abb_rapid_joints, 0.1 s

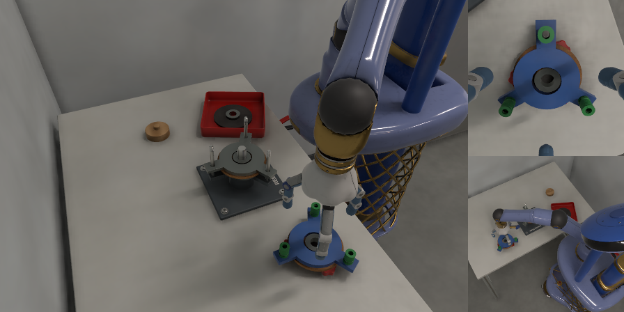R joints -61 38 -14 76 9 67 -75, 393 430 102, 0 -1 -100, -52 86 0, 116, tips 0 -66 147, 57 33 147, -57 33 146. Torso joints 499. Camera 673 758 647, -25 -68 -69, -94 35 -1
MoveAbsJ [-61.0,38.5,-14.2,76.2,9.5,66.9,-75.2], vmax, fine, tool0;
g_MoveTo 116.1;
Set_thumb [0.0,-66.3,146.6];
Set_index [57.0,33.2,146.6];
Set_middle [-57.1,33.1,146.4];
Set_torso [498.6];

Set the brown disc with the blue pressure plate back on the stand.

MoveAbsJ [-60.8,40.0,-13.3,78.9,9.8,62.2,-75.4], vmax, fine, tool0;
g_MoveTo 116.2;
Set_thumb [0.0,-66.7,146.6];
Set_index [56.9,33.1,146.7];
Set_middle [-58.0,32.9,147.1];
